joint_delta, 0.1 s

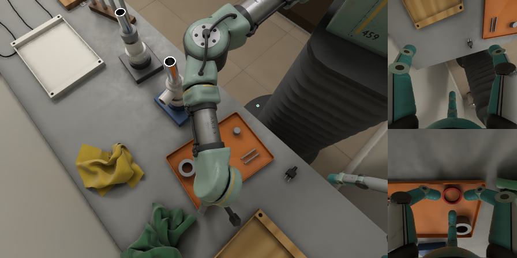R joints 83 22 -95 67 -122 97 -113, 607 -147 873, 0 0 -100, 63 -78 0, 48, tips 0 -32 133, 28 16 132, -28 16 133. L joints 110 27 -90 98 -111 119 -58, 477 106 1120, 0 0 -100, 0 -100 0, 142, tips 0 82 147, 71 -41 147, -71 -41 147. Torso joints 378. Base. Camera 657 -151 1511, -26 -22 -94, -59 81 -3

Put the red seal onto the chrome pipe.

R495498500496499495501499t500500501i500500500m500500500 B500500500
